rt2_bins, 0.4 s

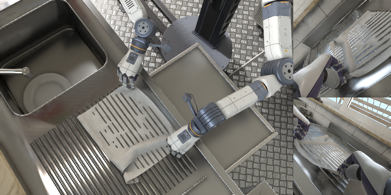R 655 88 919, 30 23 -93, 92 17 34, 0, tips 13 48 124, 22 51 126, 4 53 129, -12 47 122, -28 48 109. L 704 352 885, 2 -1 -100, -97 23 -2, 5, tips 15 -34 124, 21 -56 125, 4 -52 125, -13 -50 122, -28 -55 109. Camera 964 425 2056, -26 -22 -94, -69 73 2

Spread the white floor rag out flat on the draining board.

0 128 128 128 128 128 128 255 128 128 128 128 128 128 128 128 128 128 128 128 128 128 128 128 128 128 128 128 128 254 128 123 128 128 133 128 128 131 128 128 129 128 128 131 128
